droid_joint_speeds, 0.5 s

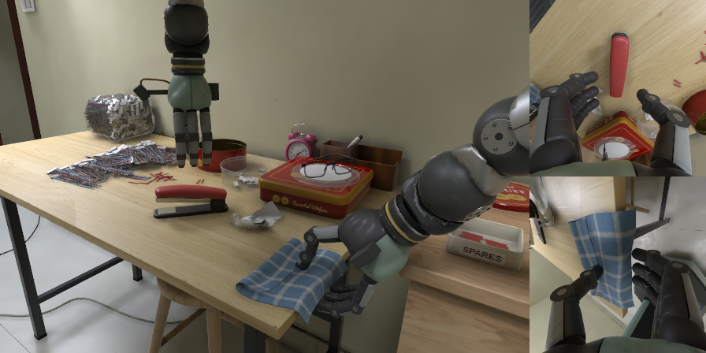R joints 87 30 -124 94 -19 13 -115, 519 3 1, -1 64 -77, 1 -77 -64, 42, tips 0 -31 145, 23 29 147, 0 29 147, -23 29 147. L joints 108 42 -120 88 -73 13 4, 578 314 126, -1 1 -100, 64 77 0, 56, tips 0 38 145, 23 -36 147, 0 -36 146, -23 -36 146. Torso joints 629. Camera 106 -171 314, 79 52 -33, 56 -83 2

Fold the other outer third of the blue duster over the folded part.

[0.00, -0.01, 0.00, 0.00, 0.00, 0.00, 0.01, 0.66, 0.000, 0.000, 0.000, 0.000, 0.000, 0.000, 0.000, 0.000, 0.000, 0.000, 0.000, 0.000, 0.00, 0.00, 0.00, 0.00, 0.00, 0.00, 0.00, 0.55, 0.000, 0.000, 0.000, 0.000, 0.000, 0.000, 0.000, 0.000, 0.000, 0.000, 0.000, 0.000, 0.000]
